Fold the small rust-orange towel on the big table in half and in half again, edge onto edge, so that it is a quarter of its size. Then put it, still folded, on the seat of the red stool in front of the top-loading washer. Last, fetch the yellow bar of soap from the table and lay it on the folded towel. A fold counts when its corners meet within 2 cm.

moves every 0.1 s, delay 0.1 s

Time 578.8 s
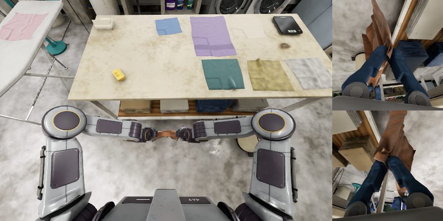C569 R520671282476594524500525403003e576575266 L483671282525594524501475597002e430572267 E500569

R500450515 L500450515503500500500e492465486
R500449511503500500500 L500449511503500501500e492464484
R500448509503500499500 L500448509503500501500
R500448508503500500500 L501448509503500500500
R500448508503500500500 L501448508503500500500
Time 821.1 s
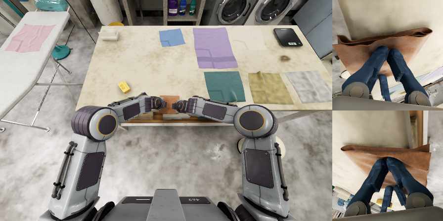C569 R515665321478588543496543410000e561575269 L497663323531586540514454588000e454570268 E500569

R500502498 L498476473519494498516
L498480468521495498500
R500503498 L498484465523495498519
L497489466523495498500
L497495468524495498519e517505499
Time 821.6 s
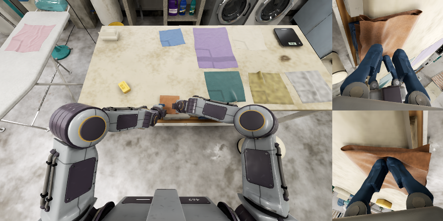C569 R515665321478588543496543410000e561575269 L495654311529570565506431572024e455560264 E500569

L497503471524496499500e513526508
R500502499 L497509474524496499510e503546516
L498513475524496499500e493570520
R500503499 L499514478525497499508e479592519
L499515484525498499500e476597511
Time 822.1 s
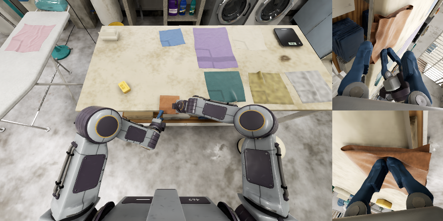C569 R515665321478588543496543410000e561575269 L494658300525542587501410543046e456578269 E500569

L498517492525498500500e482586501
R500502499 L497518500524498500500e497564495
L498518505522499500500e511545491
L498516508519500500500
L499513508516500500500
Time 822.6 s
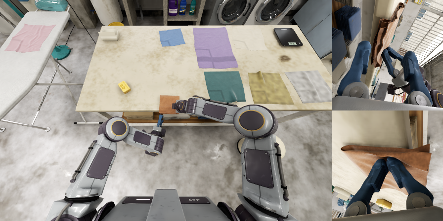C569 R515665321478588543496543410000e561575269 L493664301524513596500401514046e455604268 E500569

L500508508511500500500
L501504509
L501502512
L501501514
L501501515
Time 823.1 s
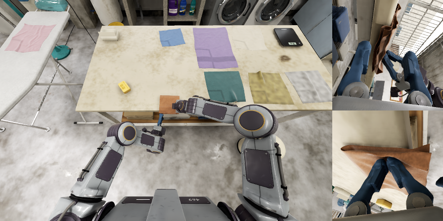C569 R515665321478588543496543410000e561575269 L494666306524506597500400506046e461606266 E500569

L502500516
L502500515
L502500514
L501500511
L501500509
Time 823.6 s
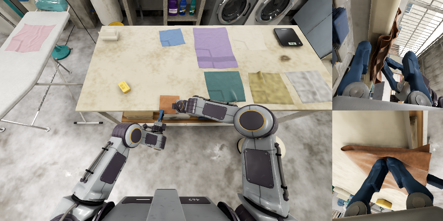C569 R515665321478588543496543410000e561575269 L494666312524506597500400506046e466603265 E500569

L500500506
hold
hold
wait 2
L500500499500500500488
hold
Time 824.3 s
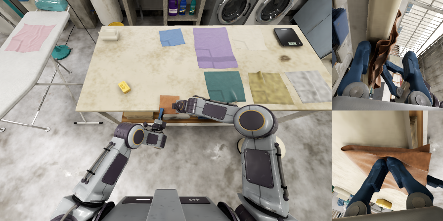C569 R515665321478588543496543410000e561575269 L494666313524506597500400507046e468602265 E500569

hold
hold
hold
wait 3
L500500499
L500498497
